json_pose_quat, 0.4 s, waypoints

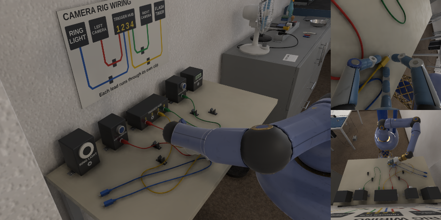R 421 60 800, -7 -70 -71, -90 -25 35, 29, tips 0 -21 146, 21 11 147, -19 12 146. Base. Camera 72 730 1456, 53 -66 -54, -80 -60 -5
{"arm": {"position": [0.421, 0.060, 0.800], "rotation": [0.341, 0.772, -0.507, 0.176], "gripper": 0.029, "thumb": [0.000, -0.021, 0.146], "index": [0.021, 0.011, 0.147], "middle": [-0.019, 0.012, 0.146]}, "base": [0.000, 0.000, 0.000]}

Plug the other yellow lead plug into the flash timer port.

{"arm": {"position": [0.421, 0.060, 0.792], "rotation": [0.342, 0.773, -0.505, 0.173], "gripper": 0.015, "thumb": [0.000, -0.015, 0.147], "index": [0.013, 0.007, 0.147], "middle": [-0.013, 0.007, 0.147]}}
